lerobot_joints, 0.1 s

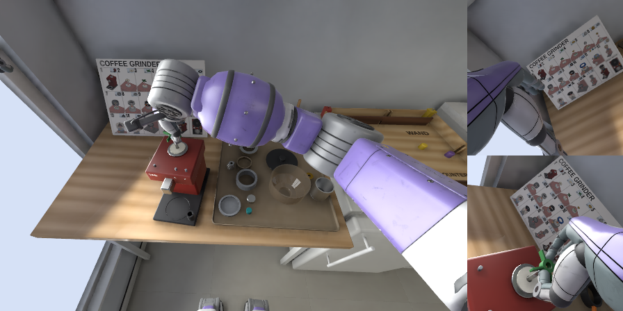R joints 73 2 -73 95 36 -82 48, 426 172 226, 5 0 -100, 83 56 4, 8, tips 18 31 106, 18 62 108, 6 45 63, -10 43 56. L joints 81 102 -51 113 92 -69 14, 359 449 410, 9 0 -100, -100 0 -9, 96, tips 15 12 123, 21 -106 124, 4 -106 125, -13 -107 122. Torso joints 541. Base. Head 1 51. Camera 77 2 580, 63 1 -78, 2 -100 0
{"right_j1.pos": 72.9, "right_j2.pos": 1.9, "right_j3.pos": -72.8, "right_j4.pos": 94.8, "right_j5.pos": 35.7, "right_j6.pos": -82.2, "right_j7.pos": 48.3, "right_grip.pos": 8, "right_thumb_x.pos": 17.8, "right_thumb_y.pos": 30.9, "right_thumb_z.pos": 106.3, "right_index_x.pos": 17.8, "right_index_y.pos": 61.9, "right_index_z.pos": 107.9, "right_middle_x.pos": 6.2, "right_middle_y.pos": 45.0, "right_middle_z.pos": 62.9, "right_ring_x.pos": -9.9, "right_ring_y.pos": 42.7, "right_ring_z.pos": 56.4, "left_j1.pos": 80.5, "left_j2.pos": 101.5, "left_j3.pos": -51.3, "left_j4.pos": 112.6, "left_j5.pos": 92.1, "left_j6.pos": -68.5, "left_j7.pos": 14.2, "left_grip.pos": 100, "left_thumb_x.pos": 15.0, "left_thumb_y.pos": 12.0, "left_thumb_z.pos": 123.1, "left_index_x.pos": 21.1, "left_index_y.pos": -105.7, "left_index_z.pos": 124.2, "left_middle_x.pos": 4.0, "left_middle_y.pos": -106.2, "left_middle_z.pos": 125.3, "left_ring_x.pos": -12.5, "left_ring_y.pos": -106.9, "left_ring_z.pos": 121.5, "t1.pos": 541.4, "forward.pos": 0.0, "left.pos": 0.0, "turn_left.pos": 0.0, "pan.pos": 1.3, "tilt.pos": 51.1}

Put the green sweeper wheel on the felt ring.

{"right_j1.pos": 72.4, "right_j2.pos": 2.0, "right_j3.pos": -73.2, "right_j4.pos": 94.6, "right_j5.pos": 35.3, "right_j6.pos": -81.8, "right_j7.pos": 48.4, "right_grip.pos": 0, "right_thumb_x.pos": 17.8, "right_thumb_y.pos": 35.9, "right_thumb_z.pos": 104.2, "right_index_x.pos": 19.1, "right_index_y.pos": 55.1, "right_index_z.pos": 104.8, "right_middle_x.pos": 6.1, "right_middle_y.pos": 45.0, "right_middle_z.pos": 62.8, "right_ring_x.pos": -9.9, "right_ring_y.pos": 42.4, "right_ring_z.pos": 56.2, "left_j1.pos": 80.5, "left_j2.pos": 101.5, "left_j3.pos": -51.3, "left_j4.pos": 112.6, "left_j5.pos": 92.1, "left_j6.pos": -68.5, "left_j7.pos": 14.3, "left_grip.pos": 100, "left_thumb_x.pos": 15.0, "left_thumb_y.pos": 12.0, "left_thumb_z.pos": 123.1, "left_index_x.pos": 21.1, "left_index_y.pos": -105.7, "left_index_z.pos": 124.2, "left_middle_x.pos": 4.0, "left_middle_y.pos": -106.2, "left_middle_z.pos": 125.3, "left_ring_x.pos": -12.5, "left_ring_y.pos": -106.9, "left_ring_z.pos": 121.5, "t1.pos": 541.4, "forward.pos": 0.0, "left.pos": 0.0, "turn_left.pos": 0.0, "pan.pos": 1.3, "tilt.pos": 51.1}
